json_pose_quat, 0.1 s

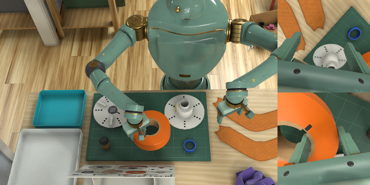R 573 -193 115, 0 0 -100, 62 -79 0, 52. L 520 199 241, 0 0 -100, 51 -86 0, 85. Base. Camera 1274 23 1571, -53 -14 -83, -12 99 -9
{"right": {"position": [0.573, -0.193, 0.115], "rotation": [0.001, 0.945, 0.326, 0.002], "gripper": 0.052}, "left": {"position": [0.520, 0.199, 0.241], "rotation": [0.001, 0.964, 0.266, -0.002], "gripper": 0.085}, "base": [0.000, 0.000, 0.000]}

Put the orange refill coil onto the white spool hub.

{"right": {"position": [0.552, -0.179, 0.135], "rotation": [-0.011, 0.960, 0.280, -0.005], "gripper": 0.042}, "left": {"position": [0.519, 0.199, 0.242]}}
